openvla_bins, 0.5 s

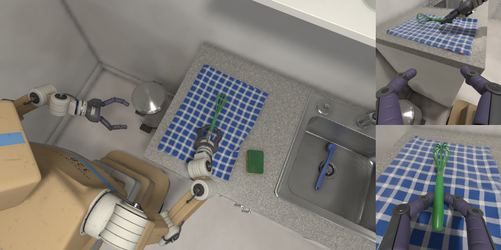R 99 13 1048, 24 -58 78, 95 29 -8, 10, tips 0 -13 146, 0 14 146. L -254 -39 1006, 88 15 46, -1 96 -29, 79, tips 0 48 146, 0 -47 147. Camera 1956, 1 -29 -96

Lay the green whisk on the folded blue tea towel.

127 131 138 128 128 128 0 128 128 128 128 128 128 128 128 128 128 128 128 160 128 128 128 128 128 128
